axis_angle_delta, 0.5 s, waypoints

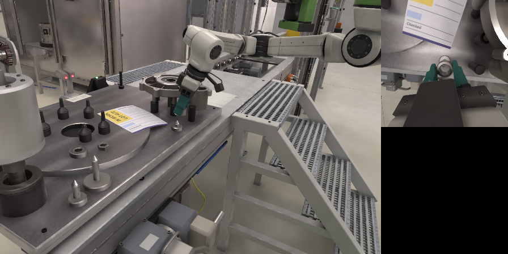R 535 492 246, 17 30 -94, 87 -50 0, 39. Camera -292 716 587, 86 -27 -43, -28 -96 6

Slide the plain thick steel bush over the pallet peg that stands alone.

position: 0.5 0.7 -2.8; rotation: -0.17 0.14 -0.98 0.6; gripper: 2.6
